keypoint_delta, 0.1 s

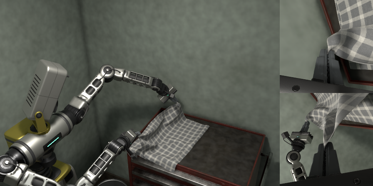R -61 1026 1297, 49 29 83, -51 86 1, 2. L 173 1024 1614, 57 75 32, -73 65 -23, 1. Camera 2138, -2 51 86, 100 5 0

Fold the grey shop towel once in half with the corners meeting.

R519479484511496492514486497 L513490477527477508519480502
